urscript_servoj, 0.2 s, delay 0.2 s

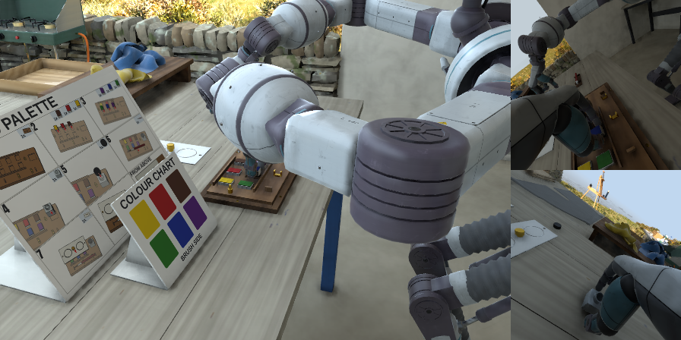R joints 132 44 -97 109 58 -71 71, 803 -115 32, 0 0 -100, 100 1 0, 37, tips 22 19 153, 22 97 155, 8 54 93. L joints -41 109 77 118 121 -62 -51, 596 240 47, 0 0 -100, 0 100 0, 17, tips 22 -39 153, 30 -76 154, 5 -76 154. Torso joints 269. Base. Camera 315 1128 540, 26 -84 -48, -96 -30 -1
servoj([2.3106, 0.7721, -1.6993, 1.9077, 1.0112, -1.2420, 1.2444]) # right
rq_move(177) # right
set_thumb([0.022, 0.019, 0.153]) # right
set_index([0.022, 0.097, 0.155]) # right
set_middle([0.008, 0.054, 0.093]) # right
servoj([-0.7165, 1.9052, 1.3525, 2.0634, 2.1063, -1.0760, -0.8881]) # left
rq_move(219) # left
set_thumb([0.022, -0.039, 0.153]) # left
set_index([0.030, -0.076, 0.154]) # left
set_middle([0.005, -0.076, 0.154]) # left
set_torso([0.269])
set_base([0.000, 0.000, 0.0000])

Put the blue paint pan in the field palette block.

set_thumb([0.022, 0.018, 0.153]) # right
set_middle([0.008, 0.055, 0.093]) # right
servoj([-0.7234, 1.9040, 1.3459, 2.0622, 2.1022, -1.0645, -0.8966]) # left
rq_move(251) # left
set_thumb([0.023, -0.047, 0.151]) # left
set_index([0.030, -0.070, 0.153]) # left
set_middle([0.006, -0.073, 0.153]) # left
set_base([0.000, 0.000, -0.0001])
